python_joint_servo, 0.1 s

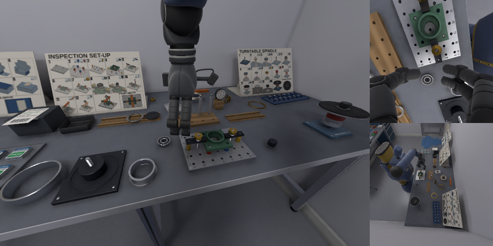R joints 144 27 -99 130 -69 47 28, 455 -19 96, 0 0 -100, -98 18 0, 44, tips 0 -34 159, 15 33 160, -15 33 160. Torso joints 283. Base. Head -3 34. Camera 142 -8 317, 83 -4 -56, -5 -100 0
arm.servo_j([2.522, 0.469, -1.728, 2.264, -1.199, 0.822, 0.493])
arm.gripper.move(0.044)
arm.move_thumb(0.000, -0.034, 0.159)
arm.move_index(0.015, 0.033, 0.160)
arm.move_middle(-0.015, 0.033, 0.160)
torso.move(0.283)
base.move(0.000, 0.000, 0.000)
head.move(-0.053, 0.594)

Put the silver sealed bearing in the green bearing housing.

arm.servo_j([2.517, 0.437, -1.736, 2.239, -1.178, 0.813, 0.361])
arm.gripper.move(0.045)
